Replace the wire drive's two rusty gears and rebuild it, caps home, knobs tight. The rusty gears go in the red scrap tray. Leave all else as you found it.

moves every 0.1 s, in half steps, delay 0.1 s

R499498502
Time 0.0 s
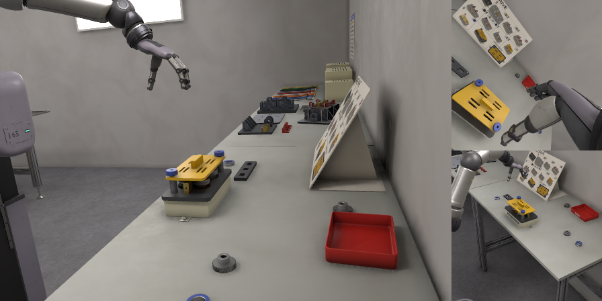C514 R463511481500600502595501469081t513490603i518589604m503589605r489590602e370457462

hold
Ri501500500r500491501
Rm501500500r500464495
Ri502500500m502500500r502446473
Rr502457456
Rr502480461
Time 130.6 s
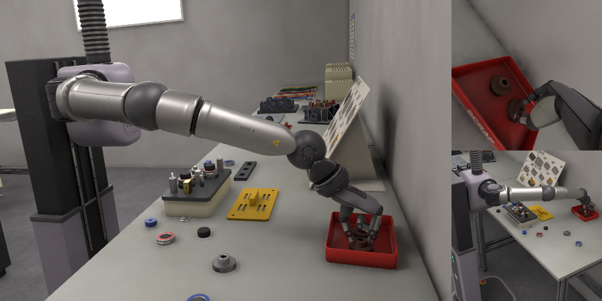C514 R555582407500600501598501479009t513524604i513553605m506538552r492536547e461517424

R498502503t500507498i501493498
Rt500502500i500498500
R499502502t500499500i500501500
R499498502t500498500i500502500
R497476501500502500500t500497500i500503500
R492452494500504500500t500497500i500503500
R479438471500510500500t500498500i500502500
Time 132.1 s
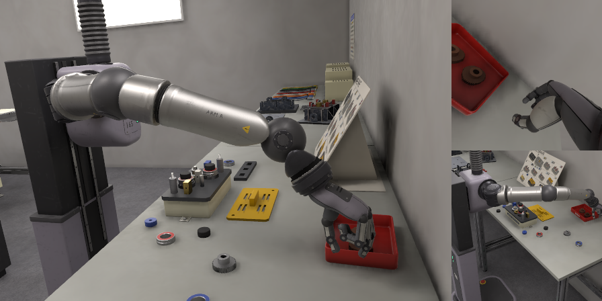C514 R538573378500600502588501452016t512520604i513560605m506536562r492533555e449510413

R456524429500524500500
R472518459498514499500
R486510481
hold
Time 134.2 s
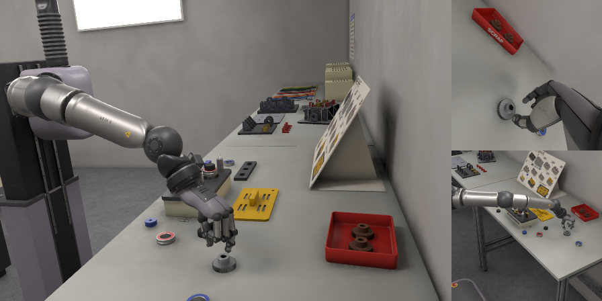C514 R488576402501600501581500441016t512520604i513560605m506536562r492533555e405513446

hold
hold
hold
hold
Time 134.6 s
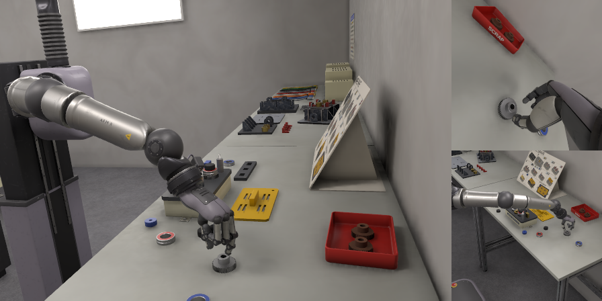C514 R489577401500600501581501441016t512520604i513560605m506536562r492533555e405513447

hold
hold
R507500507
R514504512500498500500
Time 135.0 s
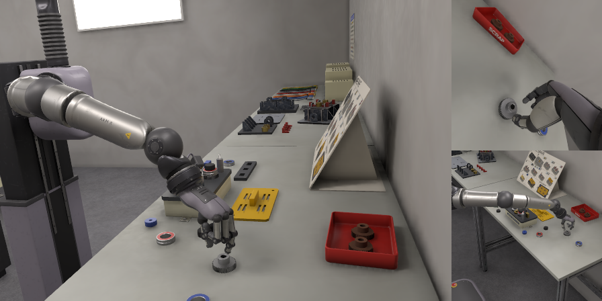C514 R489577401500600501581500441016t512520604i513560605m506536562r492533555e405513447

R514514512
R510526507
R503530502
R499528502
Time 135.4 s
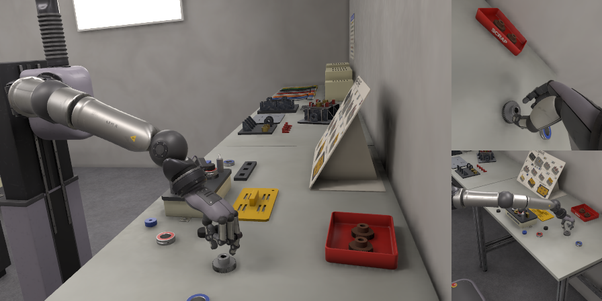C514 R491579403500600501581501442016t512520604i513560605m506536562r492533555e407515448

R497516501
hold
hold
hold
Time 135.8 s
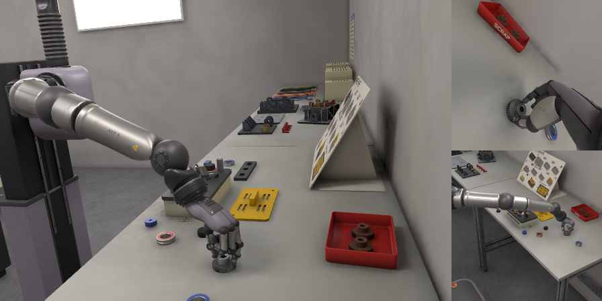C514 R491583402500600501581501442016t512520604i513560605m506536562r492533555e408517449

Rt500503501i500496500
Rt500504501i500495500
Ri500495500
Rt500505500i500495500
Rt500500499i500495500
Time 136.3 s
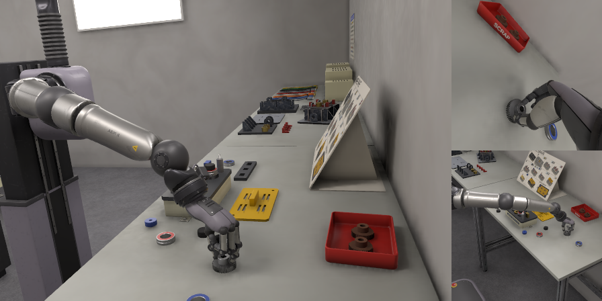C514 R491583402500600501581501442011t513522605i513555605m506536562r492533555e408517449

Rt500503499i500498499
Rt501507498i501495498r500500499
Rt501512497i501491497m500500498r500500498
Rt501512497m500500497r500500497
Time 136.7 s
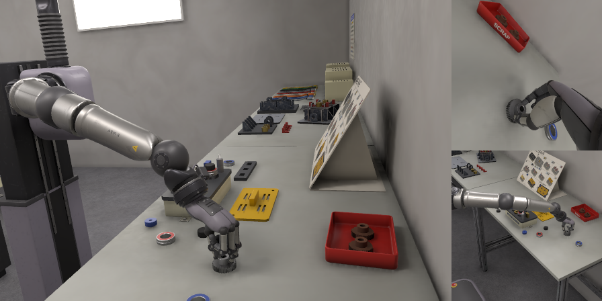C514 R491583402500600501581501442009t513524604i513553605m506536562r492533554e408517449

hold
Ri502490497m500500497r500500498
R498492503r500500498
R498484503m500500497r500500498
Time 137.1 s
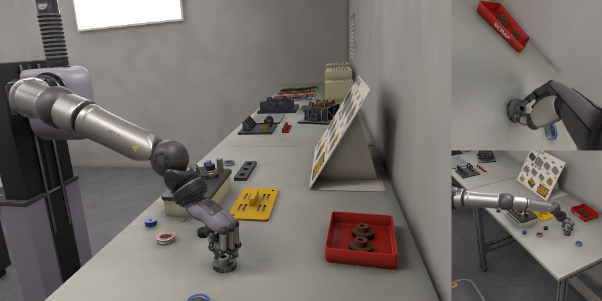C514 R491583402500600501581501442008t513524604i513554605m506536558r492534552e408517449

R498466511500496500500
R495446521500492500500m500500497r500500498
R492432540500482500500
R487426559500472500500
